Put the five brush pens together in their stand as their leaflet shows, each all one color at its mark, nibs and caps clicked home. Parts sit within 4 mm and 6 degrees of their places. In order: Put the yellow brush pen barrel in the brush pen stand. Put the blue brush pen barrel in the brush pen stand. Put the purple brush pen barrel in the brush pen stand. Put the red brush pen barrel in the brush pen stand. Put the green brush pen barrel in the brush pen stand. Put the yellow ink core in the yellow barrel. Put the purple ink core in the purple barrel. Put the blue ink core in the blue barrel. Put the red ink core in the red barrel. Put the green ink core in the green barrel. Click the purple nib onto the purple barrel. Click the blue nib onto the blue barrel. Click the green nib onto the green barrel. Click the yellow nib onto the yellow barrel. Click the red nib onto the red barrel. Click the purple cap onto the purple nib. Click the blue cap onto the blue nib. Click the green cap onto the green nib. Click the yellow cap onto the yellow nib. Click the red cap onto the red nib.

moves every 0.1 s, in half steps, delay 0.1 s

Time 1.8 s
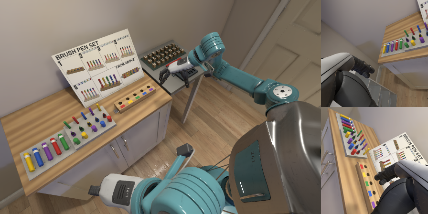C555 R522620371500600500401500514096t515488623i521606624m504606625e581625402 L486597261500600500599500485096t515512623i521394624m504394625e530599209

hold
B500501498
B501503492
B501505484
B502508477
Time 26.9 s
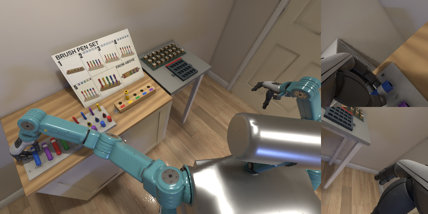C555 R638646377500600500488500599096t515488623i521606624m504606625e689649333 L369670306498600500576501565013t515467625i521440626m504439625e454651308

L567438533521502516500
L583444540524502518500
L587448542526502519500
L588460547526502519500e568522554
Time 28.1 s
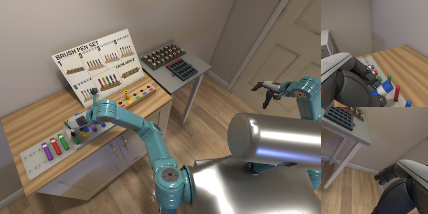C555 R638646377500600500488500599096t515488623i521606624m504606625e689649333 L420648338462577552580498561013t514467625i521440626m504439625e498669332

L590494560526502519500t503483494e542568457
L589496561526504519500e526568446
L588500563526504519500e514564442
L587504565527504517500e502556439
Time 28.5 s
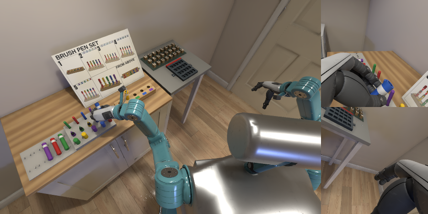C555 R638646377500600500488500599096t515488623i521606624m504606625e689649333 L439646351453559566581499559012t515467624i521440626m504439625e509683324

L587508565527504517500e503546445
L587510565526504519500e504538452
L586512568526504519500e515530460
L586512568526504519500e505520471
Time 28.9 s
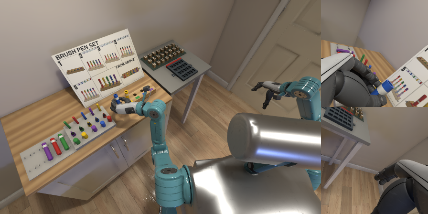C555 R638646377500600500488500599096t515488623i521606624m504606625e689649333 L458646365447538576582499557012t515467624i521440626m504439625e510693313

L586512567526504519500e500512479
L584512567526504519500e489504491
L584512567526504519500e494496503
L568514570522504517500e504492514
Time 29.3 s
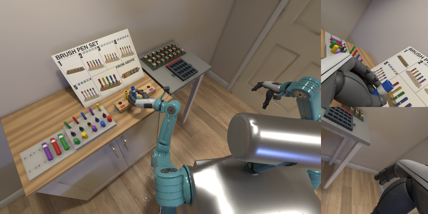C555 R638646377500600500488499599096t515488623i521606624m504606625e689649333 L474648378445518582583500556012t515467624i521440626m504439625e511696308

L548518575517504514500e509488521
L518522574511502509500e501482526
L491524570e478476531
L483518548e471480523
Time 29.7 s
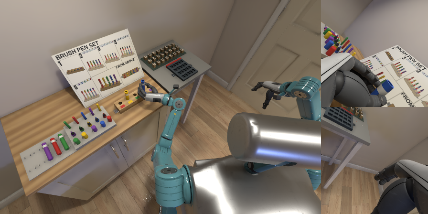C555 R638646377500600501488499599096t515488623i521606624m504606625e689649333 L484651395445501584584501555012t515467624i521440626m504439625e512693313

L489508519
L496502503
L498500499
hold
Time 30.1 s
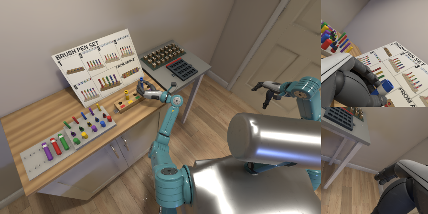C555 R638646377500600501488499599096t515488623i521606624m504606625e689649333 L482653400446501584584501554012t515467624i521440626m504439625e508690316

L497502501
L497508501503500499500
L496512503504500500500
L497512501
L498510499
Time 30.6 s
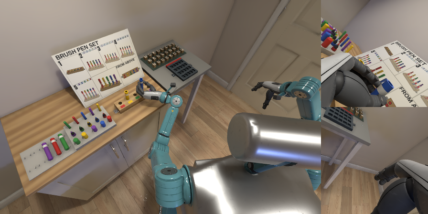C555 R638646377500600500488500599096t515488623i521606624m504606625e689649333 L481654400446500584584500554012t515467624i521440626m504439625e508691315

L500510500
L500512500
L500512500
L500512500
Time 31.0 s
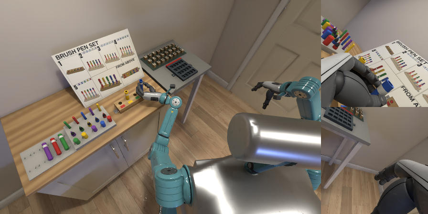C555 R638646377500600500488500599096t515488623i521606624m504606625e689649333 L481657400446499584584500554012t515467624i521440626m504439625e508692314

L500512500
L500512500
L500512500
L500512500
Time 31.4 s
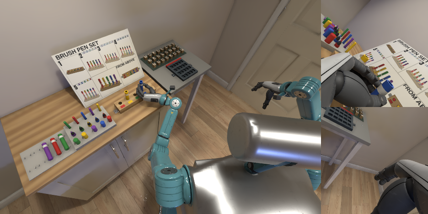C555 R638646377500600500488500599096t515488623i521606624m504606625e689649333 L481659400446499584584500554012t515467624i521440626m504439625e508692313

L500512500
L500512500t501484495m501506497
L500510500
L500506500
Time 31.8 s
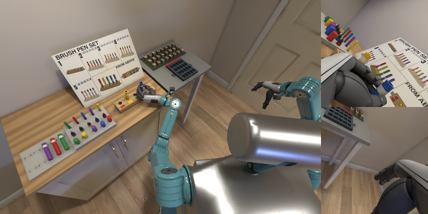C555 R638646377500600500488500599096t515488623i521606624m504606625e689649333 L481662400446499584584500554012t515467624i521440626m504439625e508693312

hold
L500502500
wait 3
Lt501491498i500507498m500503499
Lt500499500i500501500m500501500
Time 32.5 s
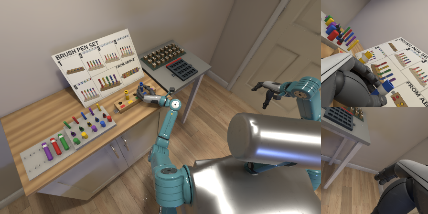C555 R638646377500600500488499599096t515488623i521606624m504606625e689649333 L481663400446499584584500554012t515468625i521440626m504440625e508693312

Lt500501500i500499500m500499500
Lt500501500i500498500m500498500
Lt500501500i500498500m500498500
Lt500502500i500497500m500497500
Lt500503500i500497500m500497500
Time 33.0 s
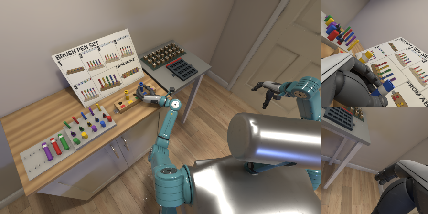C555 R638646377500600500488500599096t515488623i521606624m504606625e689649333 L481663400446499584584500554017t516470625i521438626m504438625e508693312

Li500497500m500499500
Lt500501499m500499500
hold
hold
Li500500499
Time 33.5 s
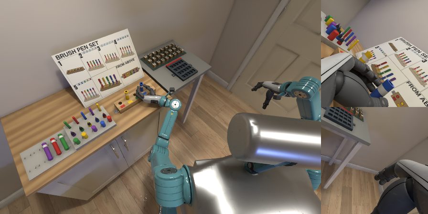C555 R638646377500600500488499599096t515488623i521606624m504606625e689649333 L481663400446499584584500554023t516472624i521434626m504435625e508693312

hold
L500498500
L508496486
L521490459
L514484434494500494500e496522466
L479474419483498486500e485518466
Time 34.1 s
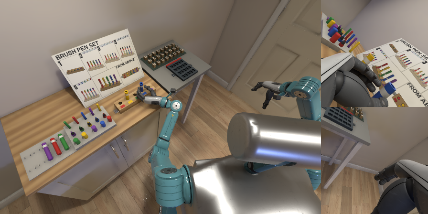C555 R638646377500600500488500599096t515488623i521606624m504606625e689649333 L483662396446499584584500554023t516472624i521434625m504435625e509695310

L444470416474498481500e476512473
L429470417471498479500e472504484
L425474421471496479500
L416482428471496479500
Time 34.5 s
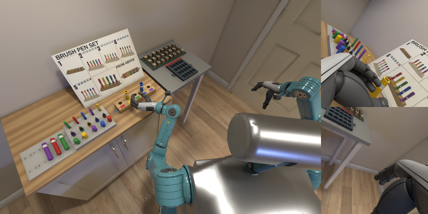C555 R638646377500600500488500599096t515488623i521606624m504606625e689649333 L474657378447520582584498555023t516472624i521434625m504435625e504697304

L409488433471496479500e458486506
L407492437471496479500
L406494438471496479500e471480518
L406496438471496479500e484478528
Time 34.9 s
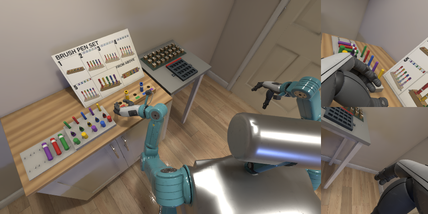C555 R638646377500600500488499599096t515488623i521606624m504606625e689649332 L458655365449542575582497557023t516472624i521434625m504435625e496695305

L406498438471496479500e481472533
L403498439469496478500e478464540
L403498439469496478500e478456547
L403496439471496479500e477448549
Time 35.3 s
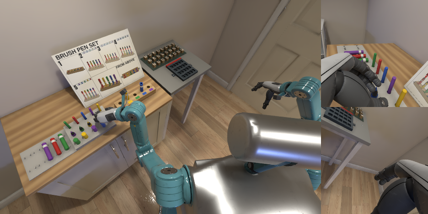C555 R638646377500600500488500599096t515488623i521606624m504606625e689649333 L438655351457565563581496559023t516472624i521434625m504435625e492689312

L403498439471496479500e472442546
L402498441470496481500e465434542
L402498441470496481500e459430537
L402498441468496480500e454424529
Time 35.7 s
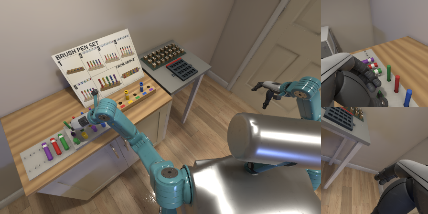C555 R638646377500600501488499599096t515488623i521606624m504606625e689649333 L416655336470585544579496562023t516472624i521434625m504435625e485677322

L402502441468496480500e452420521
L401508443468496480500e449420508
L403518448470498481500e439436486
L402532454470498481500e428452464
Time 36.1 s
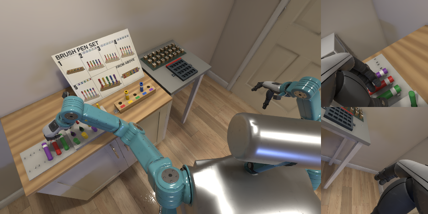C555 R638646377500600501488499599096t515488623i521606624m504606625e689649333 L396657323485596523577497564023t516472624i521434625m504435625e475660326

L410546461471498482500
L426556468476498486500
L451550477483498493500
L476526489492498498500
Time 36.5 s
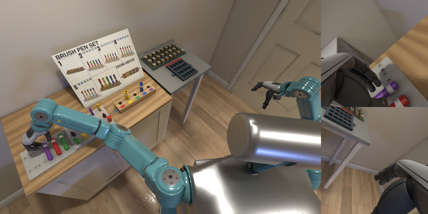C555 R638646377500600500488499599096t515488623i521606624m504606625e689649333 L379664314498600505576498565023t516472624i521434625m504435625e461651317

L492506498
hold
hold
L500510500499500502500
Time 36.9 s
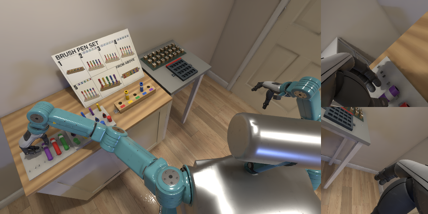C555 R638646377500600500488500599096t515488623i521606624m504606625e689649333 L375669312501600500575499566023t516472624i521434625m504435625e459651315

L500522500
L500528500
L500528500t500498500i500501500m500502500
L500520500t500496500i500504500m500504500
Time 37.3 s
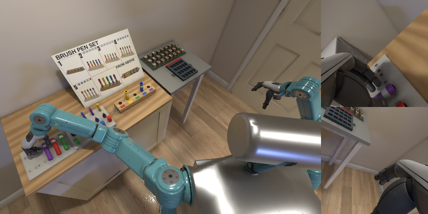C555 R638646377500600500488500599096t515488623i521606624m504606625e689649333 L375673312500600500575500566023t516472624i521434625m504435625e460654315

L500510500m500504500
L500504500t499496500i500504500m500504500
Lt499501500i500504500m500502500
Li500504500m500499500
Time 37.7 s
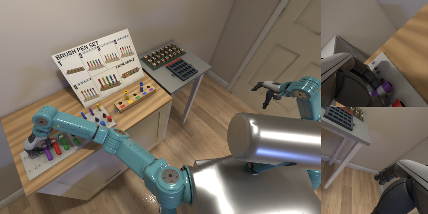C555 R638646377500600500488499599096t515488623i521606624m504606625e689649333 L375676312500600500575500566016t516469624i521438625m504438625e460655315

Li500505500
Lt500496499i500502499m500502499
Lt501490498i499505498m500504499
L502500501t501484496i499509496m500506498
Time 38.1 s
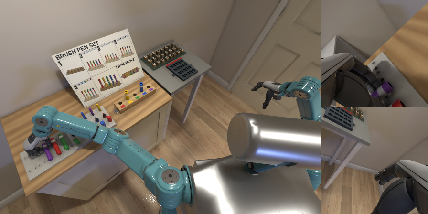C555 R638646377500600500488499599096t515488623i521606624m504606625e689649333 L375676312500600500575500566016t515470624i521440626m504438625e460655315

L502488501t501487497i499508497m500504499
L502472501t501491498i500507498
L511452504504500505500t501491497i500506498
L527436513509502509500
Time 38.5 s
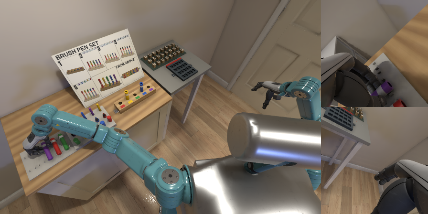C555 R638646377500600500488500599096t515488623i521606624m504606625e689649333 L375673312500600500575500566013t515468624i521440625m504440625e460654315

L554434526516502513500t501490497
L575438535521500516500t501488497i500507498
L585446541524500518500t501487496i500508497m500504498
L588450543525502521500t501485496i499509497m500505498
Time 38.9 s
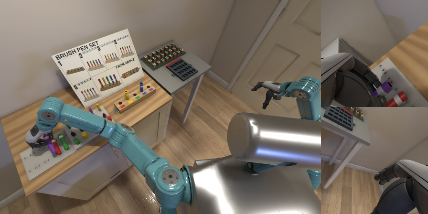C555 R638646377500600500488500599096t515488623i521606624m504606625e689649333 L385660317490599511576500565013t515469624i521441625m504440625e467655322

L590462548525502521500
L592476553524500518500e589522541
L595484555524500518500e599522537
L595486555524500518500
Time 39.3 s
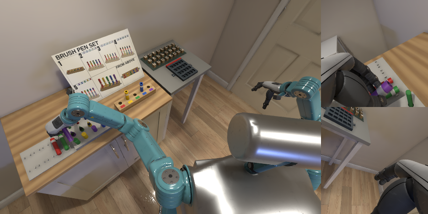C555 R638646377500600500488500599096t515488623i521606624m504606625e689649333 L401652326477594527577500564013t515468624i521441625m504440625e484660331

L594488557526500519500
L593488559525500521500e584544497
L594488557525502521500e557560477
L591490558524502518500e533568461
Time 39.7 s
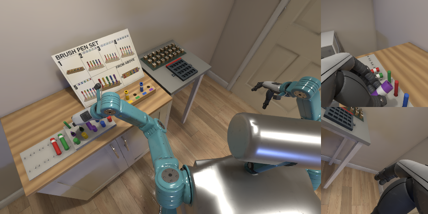C555 R638646377500600500488500599096t515488623i521606624m504606625e689649333 L423648341462581545577500564013t515468624i521440625m504440625e504668334

L590496560524502518500e521566454
L591498562526502519500e511562451
L592504565526502519500e506556453
L589506566526502519500e504546456
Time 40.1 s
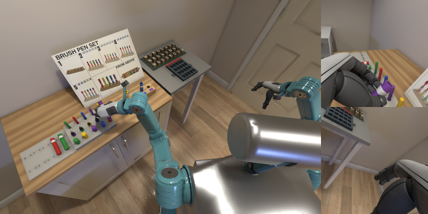C555 R638646377500600500488500599096t515488623i521606624m504606625e689649333 L443645353452565559578500563013t515468624i521440625m504440625e510682325

L588510568525502521500e510536462
L587510569525502521500e515526469
L587510569526502519500e510518478
L586510568526502519500e508510486
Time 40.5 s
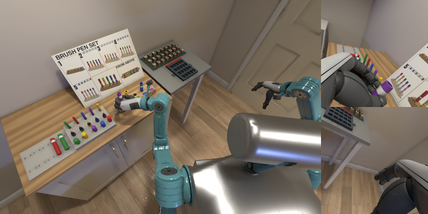C555 R638646377500600500488500599096t515488623i521606624m504606625e689649333 L461646368444544570578500563013t515468624i521440625m504440625e512690317

L586510568525502521500e510504494
L587510569523502520500e509498505
L588510568523502520500e509490512
L581510568526502519500e502482522
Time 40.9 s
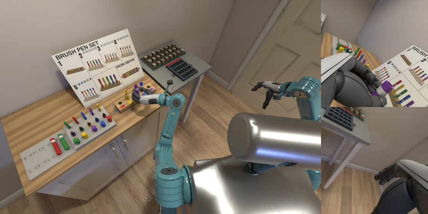C555 R638646377500600500488499599096t515488623i521606624m504606625e689649333 L480647383439522576578500562013t515468624i521440625m504440625e514691316

L563514572522504517500e501474528
L539520577516502513500e502470533
L508524576e502470533
L486524566502502501500e493470528
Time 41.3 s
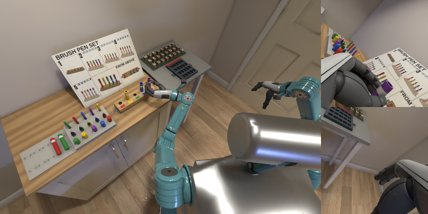C555 R638646377500600501488499599096t515488623i521606624m504606625e689649333 L494649398438502579579501562013t515468624i521440625m504440625e515685322

L485514540e490480517
L490504513
L496502503t500488496i500507498
Lt500491497i500505498m500504498
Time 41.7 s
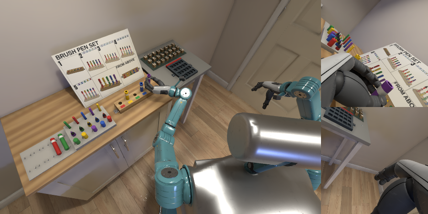C555 R638646377500600501488499599096t515488623i521606624m504606625e689649333 L492653407439500579579501561013t515468624i521440625m504440625e514681326

hold
L497502501499500497500
L495506504497500494500t500490497i500505499
L494508506
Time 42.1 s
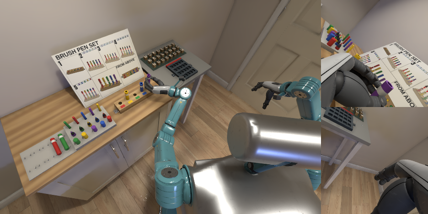C555 R638646377500600500488500599096t515488623i521606624m504606625e689649333 L491653407439501579579501561013t515468624i521440625m504440625e514681326

L496510503
L498510499
L500512500
L500512500
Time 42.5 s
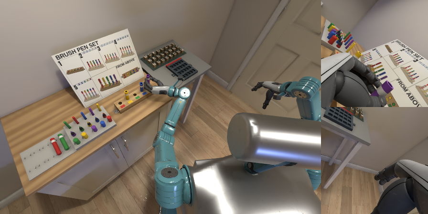C555 R638646377500600500488500599096t515488623i521606624m504606625e689649333 L491655408439503579579500561013t515468624i521440625m504440625e514681326

L500512500
L500512500
L500512500
L500512500
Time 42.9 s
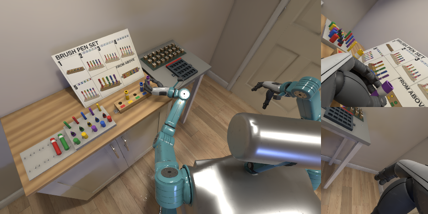C555 R638646377500600500488500599096t515488623i521606624m504606625e689649333 L491657408439503579579500561013t515468624i521440625m504440625e514682325

L500512500
L500512500
L502512501
L502512501
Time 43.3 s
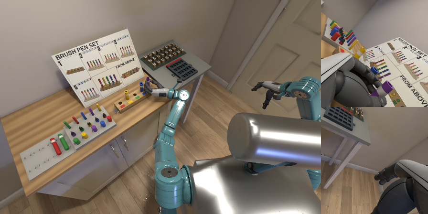C555 R638646377500600500488500599096t515488623i521606624m504606625e689649333 L491660408439503579579500561013t515468624i521440625m504440625e514683324

L500512500
hold
Lt501489497i500506498
Lt501488496i500507497
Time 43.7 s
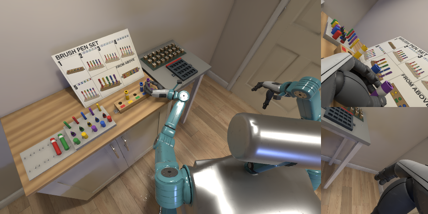C555 R638646377500600501488499599096t515488623i521606624m504606625e689649333 L491662408439503579579499561013t514468624i521440625m504440625e515683324

Lt501486496i499508497m501505498
L500504500t500488496i499507498
Lt500495498i500503499m500502499
Lt500501500i501500500m499500500
Lt500501500i500499500m499499500
Lt500502500i500498500m500498500
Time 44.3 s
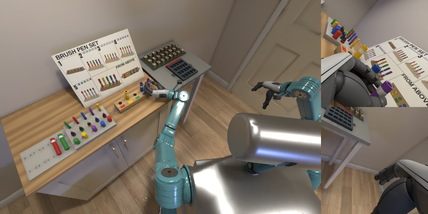C555 R638646377500600500488500599096t515488623i521606624m504606625e689649333 L491662408439503579579500561015t515470624i522439625m504439625e515683324

Lt500502500i500497500m500497500
hold
Li500497500m500498500
Lm500498500
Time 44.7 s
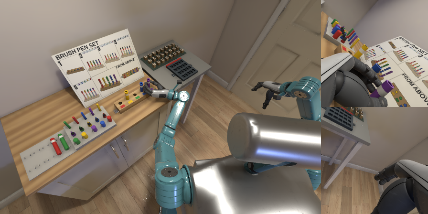C555 R638646377500600500488500599096t515488623i521606624m504606625e689649333 L491662408439503579579500561020t515471624i522436625m504436625e515684324

hold
Li499499500
hold
L501498498
L514492478
L528486454498500499500
L506480432492500493500
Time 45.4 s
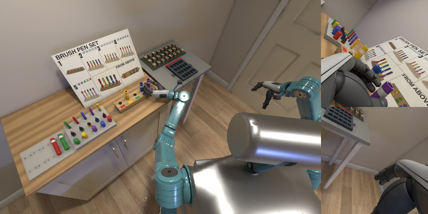C555 R638646377500600500488500599096t515488623i521606624m504606625e689649333 L492662406439504579579500561022t515472624i521434625m504435625e515684323

L468476422481498485500e469526469
L440476418477498480500e459520475
L430476420475498479500e459514479
L426478424475498479500e470510481
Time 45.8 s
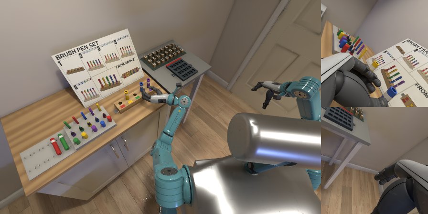C555 R638646377500600500488500599096t515488623i521606624m504606625e689649333 L488658391440518578579499561022t515472624i521434625m504435625e510690316

L418484429475498479500e485508485
L414492433472498480500
L411496439472498480500e476498498
L410496440474498481500e482492504
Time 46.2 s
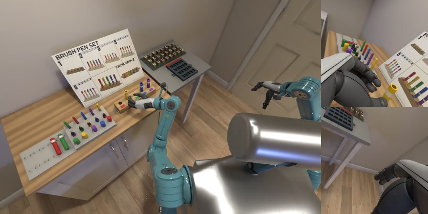C555 R638646377500600500488500599096t515488623i521606624m504606625e689649333 L471655375445542572579498562022t515472624i521434625m504435625e505692313

L410496440475496479500e477488508
L410496440475496479500e476482514
L410498440474498481500e478480520
L410498440474500481500e477474524
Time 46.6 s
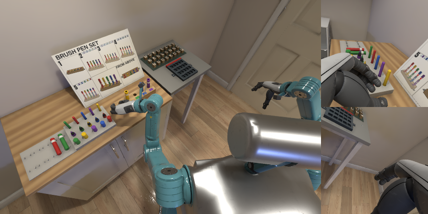C555 R638646377500600501488499599096t515488623i521606624m504606625e689649332 L452655362452563561578498563022t515472624i521434625m504435625e500689315

L410498440474498481500e471468527
L410498440474498481500e463462525
L410498440474498481500e459456525
L409496442474498481500e464448528
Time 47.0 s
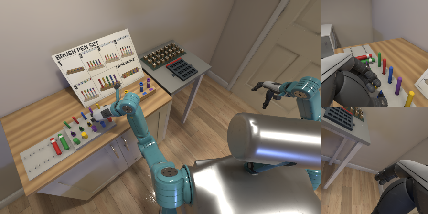C555 R638646377500600501488499599096t515488623i521606624m504606625e689649333 L435656350461578550577498564022t515472624i521434625m504435625e493683320

L409498442474498481500e468440533
L409498442474498481500e466434532
L409500442474498481500e462430527
L407502441474498481500e459426520
